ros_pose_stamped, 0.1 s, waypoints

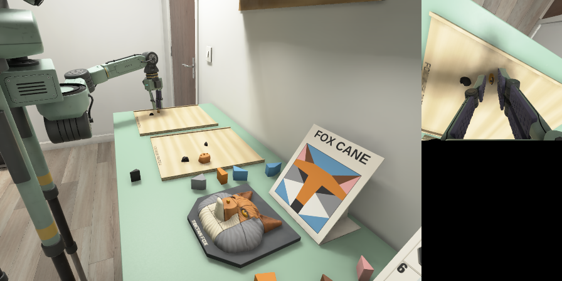R 659 413 896, 3 -12 -99, 96 27 0, 21. Base. Camera 216 -781 1311, 50 74 -45, 83 -55 2
pose: {position: {x: 0.6589, y: 0.4135, z: 0.8962}, orientation: {x: 0.602, y: 0.796, z: -0.037, w: 0.047}}
gripper: {position: 0.0206}
base: {forward: 0.0000, left: 0.0000, turn_left: 0.000}

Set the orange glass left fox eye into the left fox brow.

pose: {position: {x: 0.6595, y: 0.4137, z: 0.8816}, orientation: {x: 0.603, y: 0.795, z: -0.037, w: 0.047}}
base: {forward: -0.0007, left: -0.0006, turn_left: 0.000}
